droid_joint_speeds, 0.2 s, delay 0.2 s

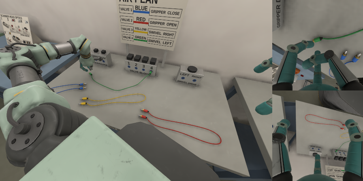R joints 123 31 -76 105 -106 140 121, 363 -121 385, 0 0 -100, 0 100 0, 142, tips 0 -82 147, 71 41 147, -71 41 147. L joints 106 88 -116 86 -137 93 -123, 370 701 59, 4 34 -94, -12 -93 -34, 29, tips 0 -28 103, 17 -9 146, -17 -10 146. Torso joints 305. Base. Head 36 49. Camera 87 49 536, 52 39 -76, 59 -80 0

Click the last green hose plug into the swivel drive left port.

[0.00, 0.00, 0.00, 0.00, 0.00, 0.00, 0.00, 0.00, 0.000, 0.000, 0.000, 0.000, 0.000, 0.000, 0.000, 0.000, 0.000, 0.00, 0.00, 0.00, 0.00, 0.00, 0.00, 0.00, 0.80, 0.000, 0.000, 0.000, 0.000, 0.000, 0.000, 0.000, 0.000, 0.000, 0.000, 0.000, 0.000, 0.00, 0.00, 0.00]
